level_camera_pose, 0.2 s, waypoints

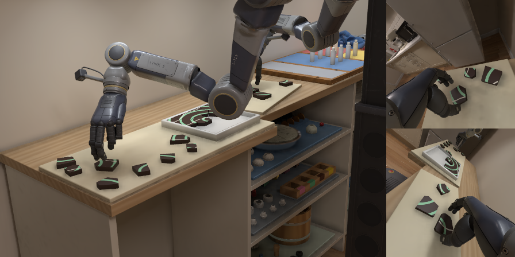R 191 485 1820, -1 100 -1, -74 -1 -68, 64, tips 15 8 124, 23 86 126, 6 87 126, -10 40 66, -22 39 59. L -234 473 1187, 0 100 -2, 21 2 98, 55, tips 15 -11 125, 24 -82 126, 6 -82 125, -10 -40 66, -21 -39 59. Base. Camera 532, -1 34 94, 100 4 0
R548621705499600499426499432064t500500500i500500500m500500500r500500500l500500500 L442618547500600498521502598055t500500500i500500500m500500500r500500500l500500500 B500500500

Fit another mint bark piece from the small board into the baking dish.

L441621546500600498519502598055
